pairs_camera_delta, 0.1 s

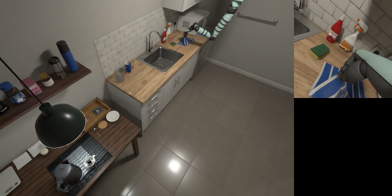R 597 -961 2248, -2 63 78, -77 -51 39, 0, tips 14 37 126, 21 49 125, 5 49 127, -11 47 122, -28 48 109. Base. Camera 1397, -1 -64 -77

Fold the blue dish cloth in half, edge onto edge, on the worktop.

position x=-19 y=+10 z=+20 rotation rx=-0.7 ry=+0.2 rz=-1.3 grip=+1 thumb thumb_x=+2 thumb_y=+14 thumb_z=-4 index index_x=-1 index_y=-6 index_z=-2 middle middle_x=+0 middle_y=-4 middle_z=-2 ring ring_x=+0 ring_y=+0 ring_z=+0 little little_x=+0 little_y=+0 little_z=+0 | base forward=+0 left=+0 turn_left=+0.0
